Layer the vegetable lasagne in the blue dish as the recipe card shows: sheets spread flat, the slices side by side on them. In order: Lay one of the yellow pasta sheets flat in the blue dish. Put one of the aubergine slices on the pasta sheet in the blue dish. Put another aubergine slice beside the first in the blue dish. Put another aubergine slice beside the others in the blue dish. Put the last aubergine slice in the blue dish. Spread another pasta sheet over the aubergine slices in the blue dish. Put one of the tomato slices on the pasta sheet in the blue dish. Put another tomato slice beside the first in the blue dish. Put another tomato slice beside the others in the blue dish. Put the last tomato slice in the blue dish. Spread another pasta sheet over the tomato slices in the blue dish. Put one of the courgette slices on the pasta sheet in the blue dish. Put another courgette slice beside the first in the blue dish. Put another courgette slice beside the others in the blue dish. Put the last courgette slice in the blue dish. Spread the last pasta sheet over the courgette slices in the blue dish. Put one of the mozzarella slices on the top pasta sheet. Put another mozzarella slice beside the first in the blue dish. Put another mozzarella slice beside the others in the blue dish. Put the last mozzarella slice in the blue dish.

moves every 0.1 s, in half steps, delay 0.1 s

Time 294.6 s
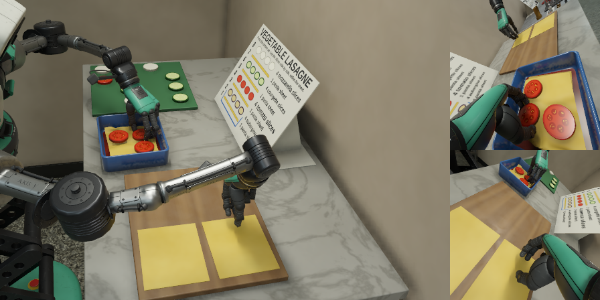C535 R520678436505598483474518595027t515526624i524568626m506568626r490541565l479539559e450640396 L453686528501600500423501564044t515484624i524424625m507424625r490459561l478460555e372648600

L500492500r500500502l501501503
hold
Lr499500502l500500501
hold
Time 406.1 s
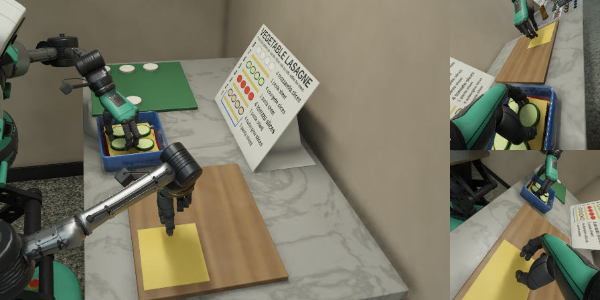C535 R484678427504599483478517596027t515525625i524568625m506568625r490541566l479539560e425641365 L443681508500600500415501553048t515486624i524423625m506424625r490459560l478460554e383656594

L498506501
L500506500
L500506500
L500508500
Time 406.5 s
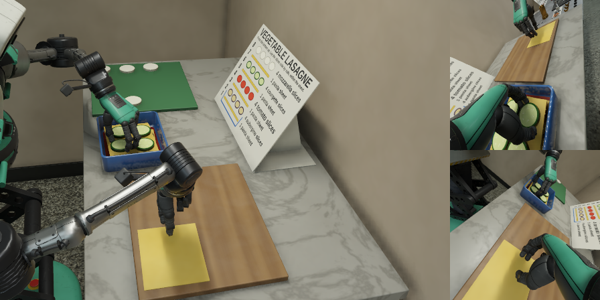C535 R484678427504599483478517596027t515525625i524568625m506568625r490541566l479539560e425641365 L443683508500600500415501553048t515486624i524423625m506424625r490459560l478460554e383657594

L498506501
L500506500
hold
L500502500
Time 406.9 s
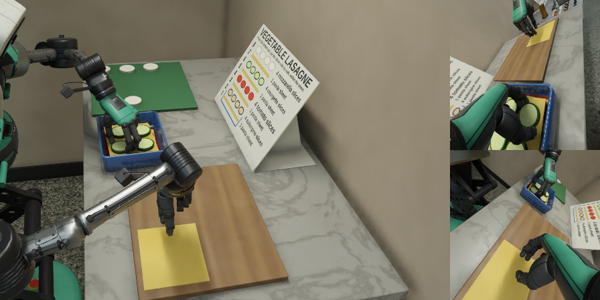C535 R484678427504599483478517596027t515525625i524568625m506568625r490541566l479539560e425641365 L443684508501600499415501553048t515486624i524423625m506424625r490459560l478460554e382657594

L498500501
hold
hold
L500500500
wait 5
Lt500497500i499501501m500501500r500500501l500500501
Lt500501500i499496501m500496500r500500503l501501502
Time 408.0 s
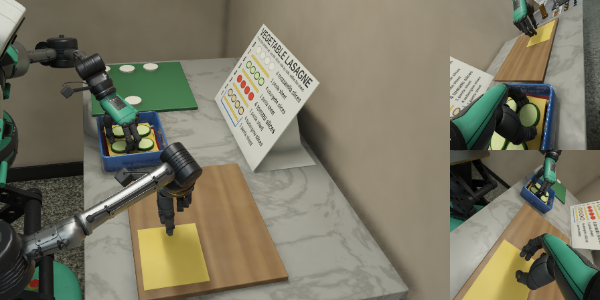C535 R484678427504599483478517596027t515525625i524568625m506568625r490541566l479539560e425641365 L443684508500600500415501553048t515486624i524423625m506424625r490459560l478460554e382657594

Lt500504500i500493500m500493500r500500504l500501504
Li500494500m500493500l500501504
Lm500494500r500500502l500500502
Lm500498500r500500502l500500501
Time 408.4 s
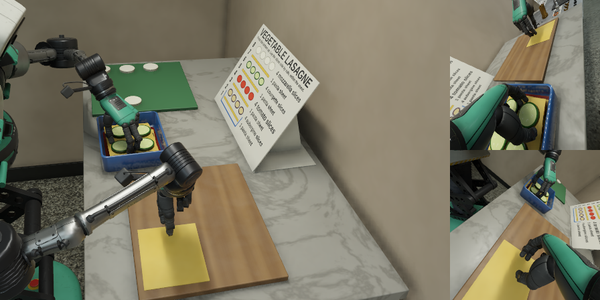C535 R484678427504599483478517596027t515525625i524568625m506568625r490541566l479539560e425641365 L443684508500600500415501553058t515490624i524416625m506417625r490459564l478461559e382657594

hold
Lr500501501
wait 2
L500496500
L500492500
hold
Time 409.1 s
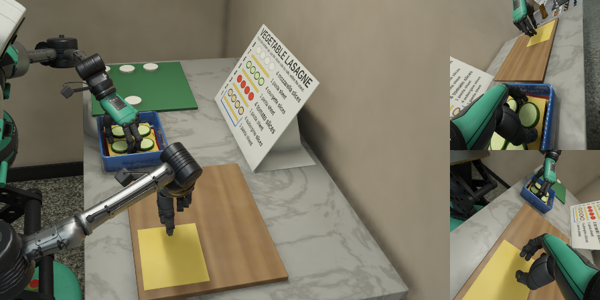C535 R484678427504599483478517596027t515525625i524568625m506568625r490541566l479539560e425641365 L443684508500600500415501553059t515490624i524416626m506415625r490460566l478461559e382657594

hold
hold
L500488500t500502500i500498500m500499500
R500500500 L500474500
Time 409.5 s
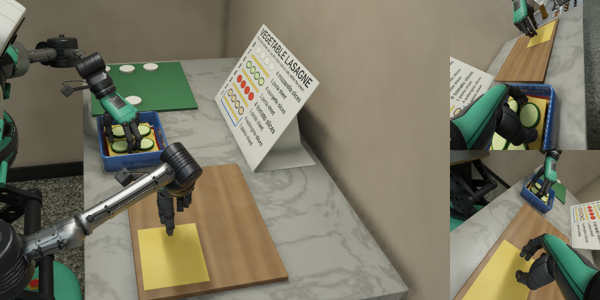C535 R484678427504599483478517596027t515525625i524568625m506568625r490541566l479539560e425641365 L443682508500600500415501553060t515491624i524415626m506415625r490460566l478461559e383657594

L498454501
R500502500 L497438508
R500504500 L494432529
R500504500 L492440555500498500500
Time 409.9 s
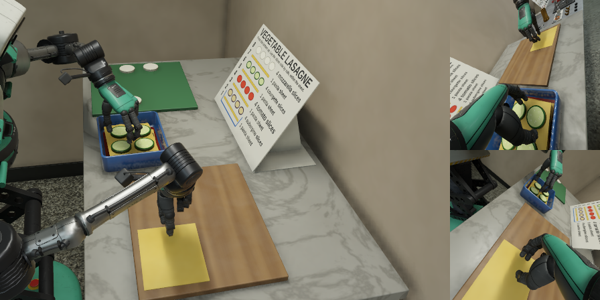C535 R484678427504599483478517596027t515525625i524568625m506568625r490541566l479539560e425641365 L443673509501600499415501553062t515492624i524414626m506415625r490460566l478461559e384654594

R498504501 L486464581
R498504501 L482486598
L480502605501498502500
R500504500 L483506602
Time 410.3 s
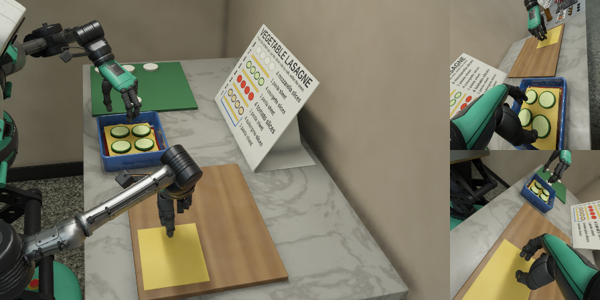C535 R484679427504599483478517596027t515525625i524568625m506568625r490541566l479539560e425641365 L440667526501600499415501552063t515492624i524414626m506415625r490460566l478461559e372650600

R502504499 L485506601500498500500
R502506499 L485506601500498500500
R499504498 L488502601
R497504500 L489500600501498502500
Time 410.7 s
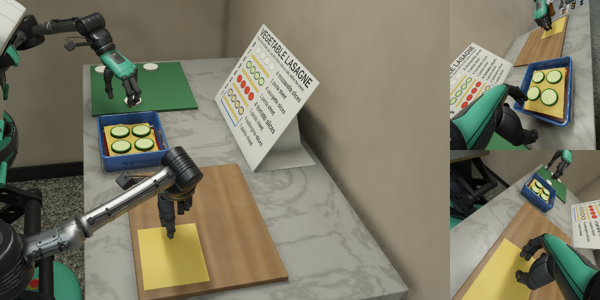C535 R484680427504599483478517596027t515525625i524568625m506568625r490541566l479539560e425641365 L437668546501600500414501551063t515492624i524414626m506415625r490460566l478461559e351646604

R500504500 L489498600
R500506500 L486498600500498500500
R500504500 L485500601500496500500
R500504500 L483502602
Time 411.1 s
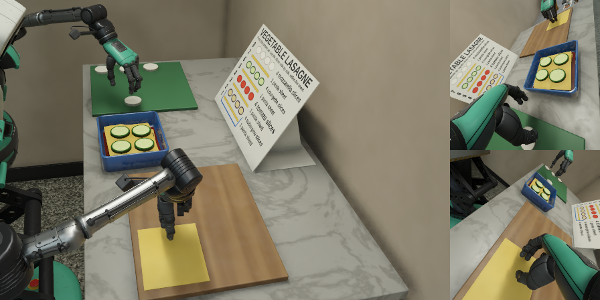C535 R484681427504599483478517596027t515525625i524568625m506568625r490541566l479539560e424641365 L434668566501600500413501550063t515492624i524414626m506415625r490460566l478461559e337641603

R500504500 L485502604
R500504500 L486500605501498502500
R500504500 L486500605
R502504499 L485502604500498500500
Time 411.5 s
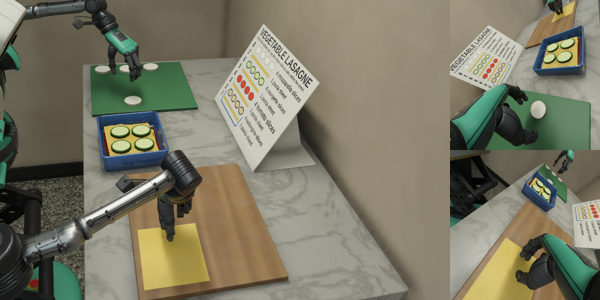C535 R484682427504599483478517596027t515525625i524568625m506568625r490541566l479539560e424642365 L431668587501600500413501548063t515492624i524414626m506415625r490460566l478461559e330636601

R500504497 L482502604500498500500
L479500603
R499504498 L479502603501498502500
L482504604501496502500
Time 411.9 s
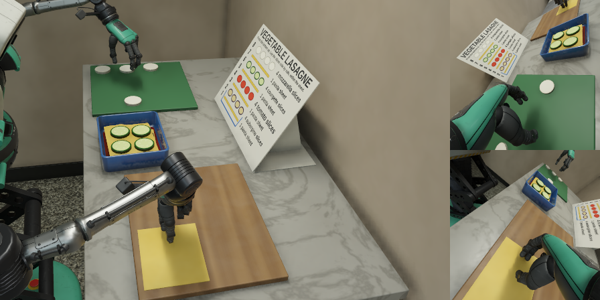C535 R484683427504599483478517596027t515525625i524568625m506568625r490541566l479539560e424642365 L427668608501600499412501548063t515492624i524414626m506415625r490460566l478461559e328636601

R500504500 L483502602
R500504503 L485500598
L488498587
L492500573503498500500
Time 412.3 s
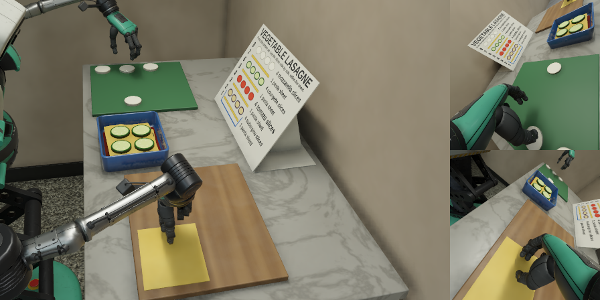C535 R484684427504599483478517596027t515525625i524568625m506568625r490541566l479539560e424642365 L424669629500600499411501546063t515492624i524414626m506415625r490460566l478461559e333639602

R500500500 L495500552
R498502501 L496498535
L497498518e510498502
hold
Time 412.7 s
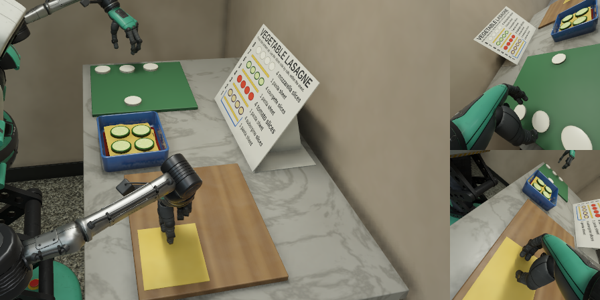C535 R484684427504599483478517596027t515525625i524568625m506568625r490541566l479539560e424642365 L423669639500600500411500546063t515492624i524414626m506415625r490460566l478461559e340642603

L498498501500498500500
hold
hold
R500500497
R500502497
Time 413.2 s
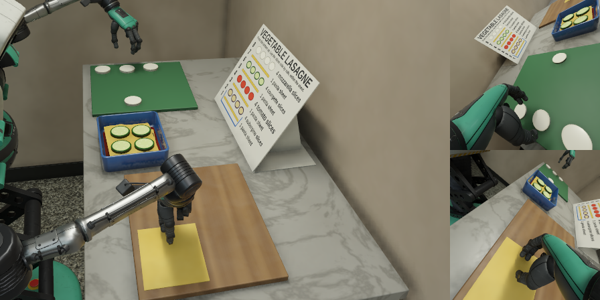C535 R484685427504599483478517596027t515525625i524568625m506568625r490541566l479539560e424642365 L423669639500600500411500545063t515492624i524414626m506415625r490460566l478461559e340641603

R500504497
R499506498
R499506498
R500506500
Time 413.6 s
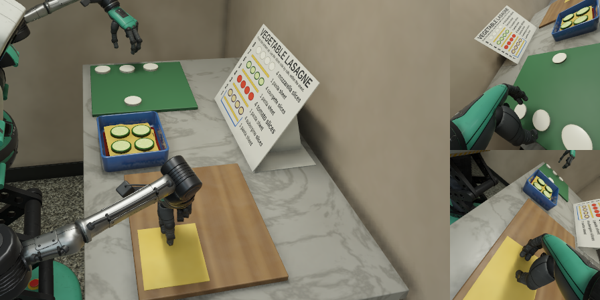C535 R484685427504599483478517596027t515525625i524568625m506568625r490541566l479539560e424642364 L423669639500600500411500545063t515492624i524414626m506415625r490460566l478461559e340641603

R500506500
R498506501
R500500500
hold
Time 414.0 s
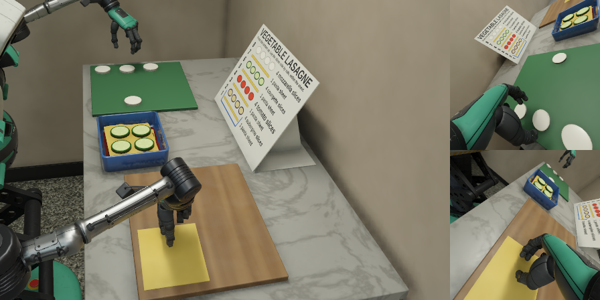C535 R484686427504599484478517596027t515525625i524567625m506568625r490541566l479539560e424642364 L423669639500600500411500545063t515492624i524414626m506415625r490460566l478461559e340641603

hold
Ri500501500
hold
Ri500501500
R498500501
R501500504
R505502509i500502501
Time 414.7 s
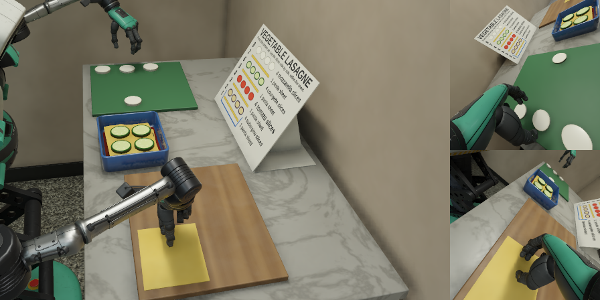C535 R484686427504599483478517596027t515525625i524567625m506568625r490541566l479539560e424642364 L423669639500600500411500545063t515492624i524414626m506415625r490460566l478461559e340641603

R510502515
R517502522497500500500
R524502530
R529502536
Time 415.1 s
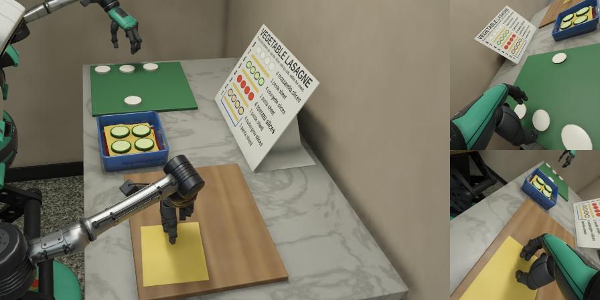C535 R485686430504598483478517596027t515525625i523567625m506568625r490541566l479539560e426643366 L423669639500600500411500545063t515492624i524414626m506415625r490460566l478461559e340641603

R529502539497500497500
R529502539i501504501
R529502539496498498500
R527502540i501505501
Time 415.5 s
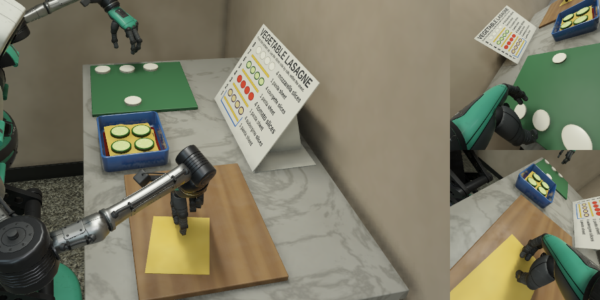C535 R491686437505598481478519596027t515525625i524566625m506568625r490541566l479539560e433644372 L423669639500600500411500545063t515492624i524414626m506415625r490460566l478461559e340641603

R526502541496500498500
R524502540
R523502538
R521502540497500497500i500505500
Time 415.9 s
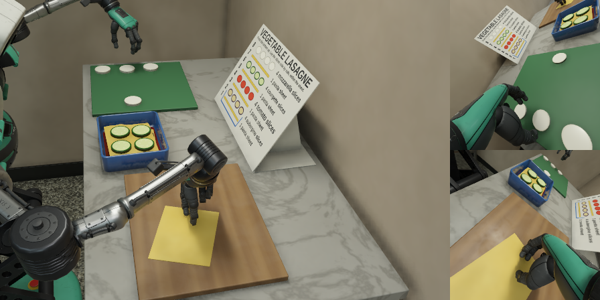C535 R496686446505598479477521595027t515525625i524567625m506568625r490541566l479539560e441645381 L423669639500600500411500545063t515492624i524414626m506415625r490460566l478461559e340641603

R521502543496498498500
R520502544
R518502542497500500500i500504501
R516502542497500497500
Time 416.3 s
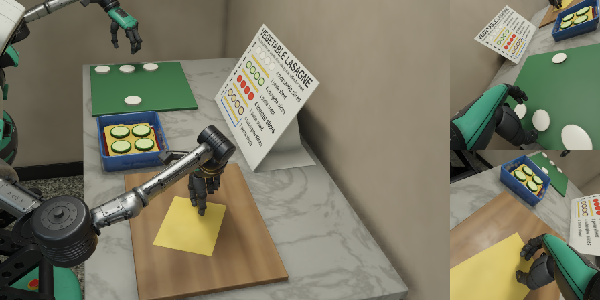C535 R500686453505597477476523594028t515525625i524568625m506568625r490541566l479539560e445645387 L423669639500600500411500545063t515492624i524414626m506415625r490460566l478461559e340641603

R514502543497500497500
R513502545i500504501
R513502545497500500500
R510504545
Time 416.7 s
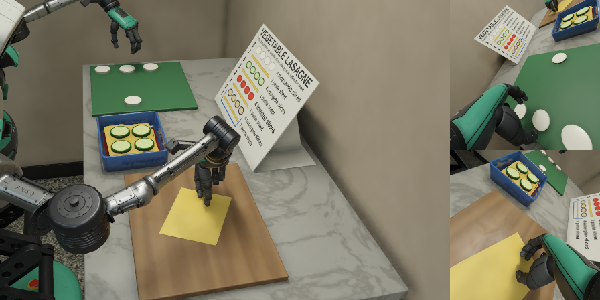C535 R503686462506597476477525594028t515525625i524568625m506568625r490541566l479539560e450645397 L423669639500600500411500545063t515492624i524414626m506415625r490460566l478461559e340641603

R507502547496500498500i500504501
R505502549
R504502550496498498500
R502504548
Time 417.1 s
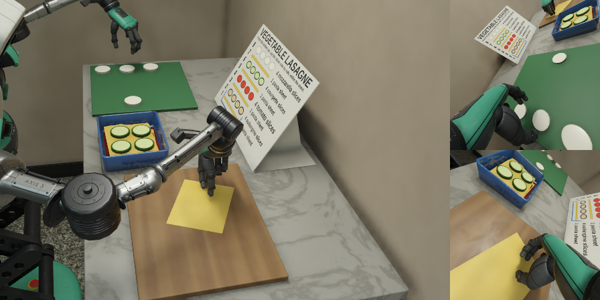C535 R504686470506596474477527594027t515525625i523568625m506568625r490541566l479539560e453645403 L423669639500600500411500545063t515492624i524414626m506415625r490460566l478461559e340641603

R498504549
R497502551497500497500
R494502553i501506501
R494502553496500498500
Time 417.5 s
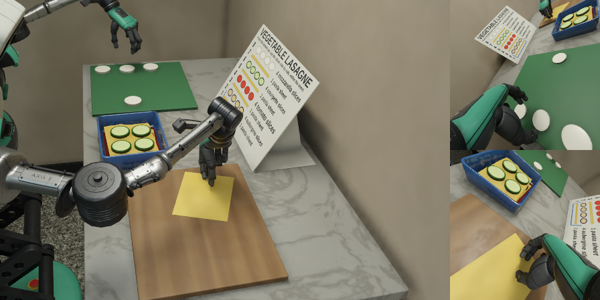C535 R504686480507596472476528593027t515525625i523567625m506568625r490541566l479539560e455644411 L423669639500600500411500545063t515492624i524414626m506415625r490460566l478461559e340641603

R493502546i501506501
R492502536
R494502524i501506501
R496502514
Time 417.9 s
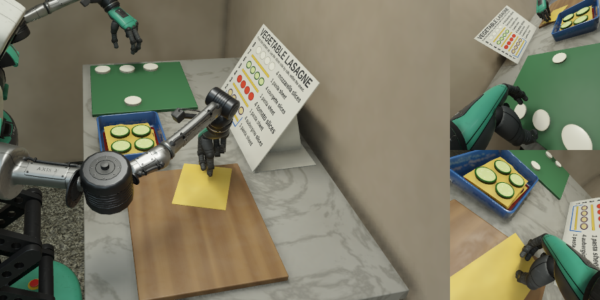C535 R503686489507595471476530592027t515525625i523567625m506568625r490541566l479539560e456644418 L423669639500600500411500545063t515492624i524414626m506415625r490460566l478461559e340641603

R498504507i501506501
hold
hold
hold
R502504499506500500500
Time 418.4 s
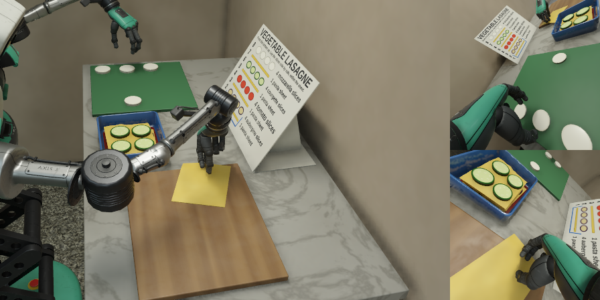C535 R503686490508595471476530592027t515525625i524568625m506568625r490541566l479539560e456644420 L423669639500600500411500545063t515492624i524414626m506415625r490460566l478461559e340641603

R500506497514500504500
R502508493524500506500
R502508493528500508500
R502508493528500508500
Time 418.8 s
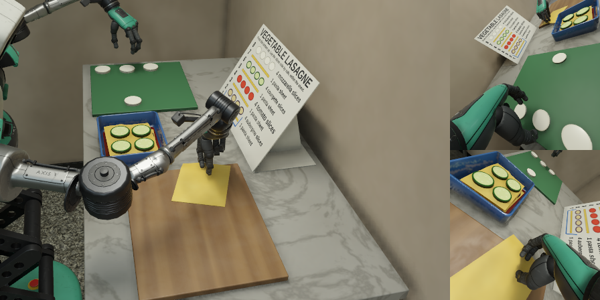C535 R503686490505598482476519595027t515525625i524568625m506568625r490541566l479539560e455646416 L423669639500600500411500545063t515492624i524414626m506415625r490460566l478461559e340641603

R500508494525500507500
R502506496521500506500
R500506497517500504500
R502506499510498502500i500505501
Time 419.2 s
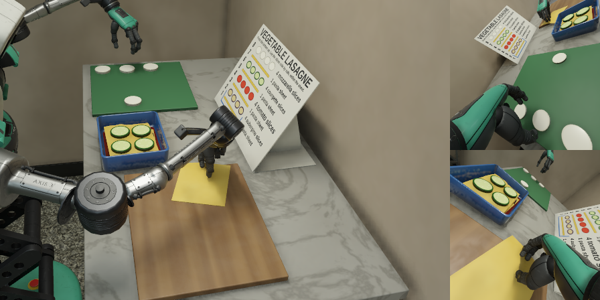C535 R503687490501600498475502597028t515525625i524570626m506568625r490541566l479539560e454651411 L423669639500600500411500545063t515492624i524414626m506415625r490460566l478461559e340641603

R500504500504494502500i500504501
R501506502501488502500i500502501
R503506500500482500500
R504506502500478500500i501500500
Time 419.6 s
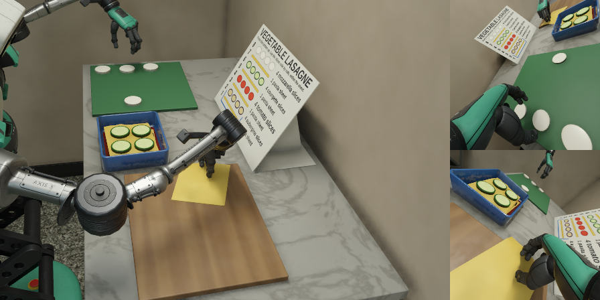C535 R503687490500600501470499595029t516525625i524572626m506568625r490541566l479539560e454652411 L423669639500600500411500545063t515492624i524414626m506415625r490460566l478461559e340641603

R504506502500476500500t498500500i500499500
R504506502500474500500
R506506500499474498500t497500499i500499499
R506506500500476500500t496500499i500498499
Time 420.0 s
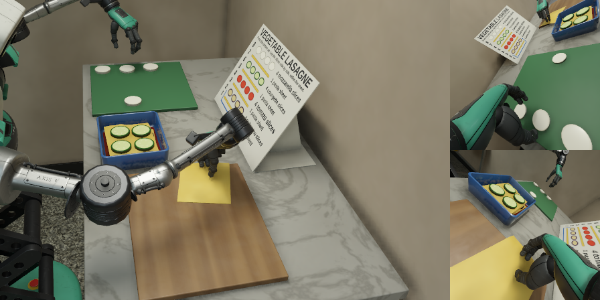C535 R504687490500600501453499588028t517526624i524571626m506568625r490541566l479539560e455650419 L423669639500600500411500545063t515492624i524414626m506415625r490460566l478461559e340641603

R504506499500480500500i500497499
R504506499500486500500t498498500i500498500
R503504500499490498500t500502500i500497499m500498499l500500499
Rt501507499i499495499m500496499r500500498l500500498
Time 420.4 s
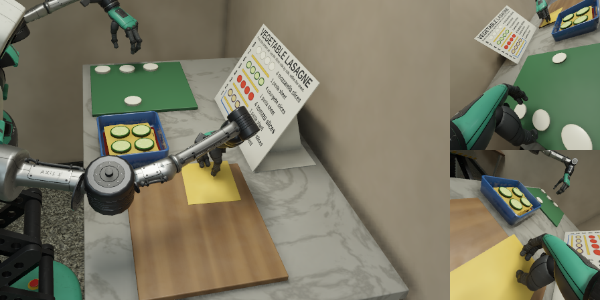C535 R504687491499600502444498583028t515526624i524571626m506568625r490541566l479539560e456650423 L423669639500600500411500545063t515492624i524414626m506415625r490460566l478461559e340641603

Rt501510498i499494498m500495498r500500497l501500497
Ri499496499m500496499
Rt500504499i500498500m500498500r500500497l501500497
Rt500499501i500500501m500501501r500500497
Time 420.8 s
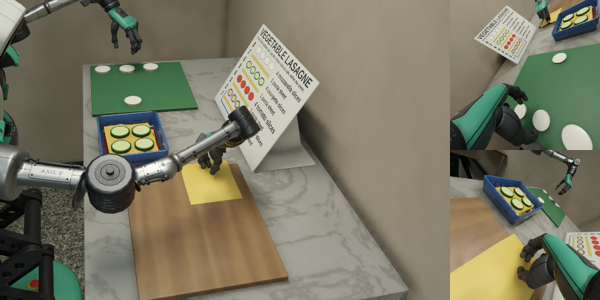C535 R504687491500600501443499582015t516534622i523565624m506563624r490541563l479539557e456649424 L423669639500600500411500545063t515492624i524414626m506415625r490460566l478461559e340641603

Rt500496502m500501501l500500498
Rt499492502i501504501m500505501r500501504l500500503
Rt499492501r500501504
R500502497t499490501i501505501l500500503
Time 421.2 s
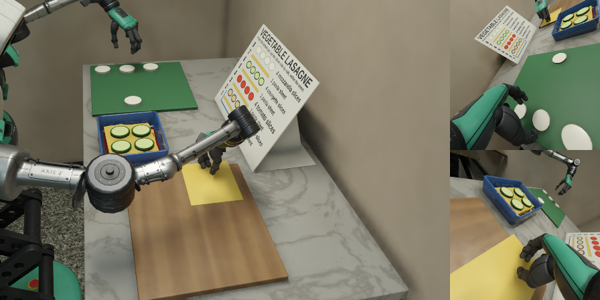C535 R504687491500600501443499582018t515532623i523565625m506565625r490541563l479539557e456649424 L423669639500600500411500545063t515492624i524414626m506415625r490460566l478461559e340641603

R500498497497500500500t499491501m500502500r500500502l500500502
R500492497497502500500t500492502i501504501r500499501
R500482500496504498500r500499501
R498476501495506497500t500501500i500499500
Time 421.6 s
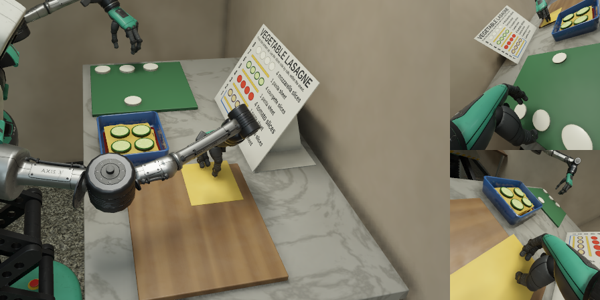C535 R504686491500600500444500583032t515522625i524570626m506568625r490541566l479539559e456649424 L423669639500600500411500545063t515492624i524414626m506415625r490460566l478461559e340641603

R495476504492508497500t500504499
R494484505490508495500
R494492508490506495500
R492498509490506495500
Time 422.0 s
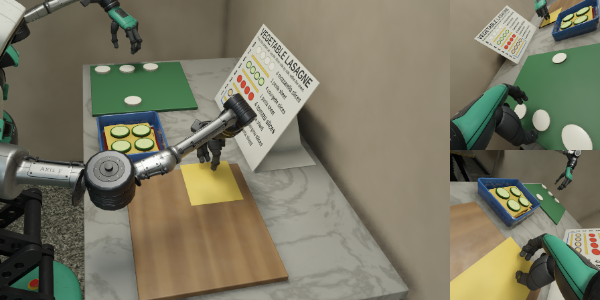C535 R504682491503600494448507585029t515525624i524569626m506568625r490540566l479539559e456647423 L423669639500600500411500545063t515492624i524414626m506415625r490460566l478461559e340641603

R491500511490506495500
R492500509489506494500
R494498511489506496500
R494498511489506496500
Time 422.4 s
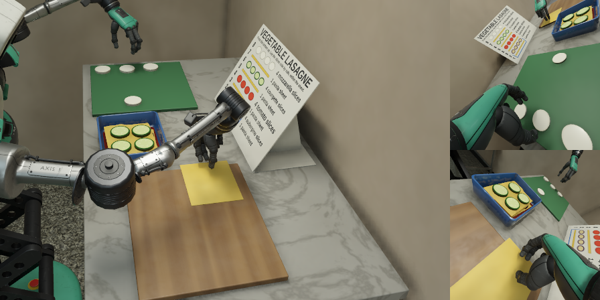C535 R502682493506599486452515586028t515525624i524569626m506568625r490540566l479539559e456646423 L423669639500600500411500545063t515492624i524414626m506415625r490460566l478461559e340641603

R492500509490506495500
R491502508490506495500
R491500508490506495500
R492498509489506494500
